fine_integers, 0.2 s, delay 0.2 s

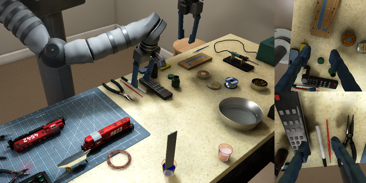R 465 93 50, -21 3 -98, -15 -99 0, 50. L 503 362 155, 0 0 -100, 99 -16 0, 43. Camera 1032 -616 648, -52 63 -58, 77 64 0
46515,9256,5030,-31039,2295,3351,4963,50256,36215,15530,23875,20395,59,4254

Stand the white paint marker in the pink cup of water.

46020,9269,2602,-31025,2297,3300,1106,50251,36231,15532,23867,20407,45,4254
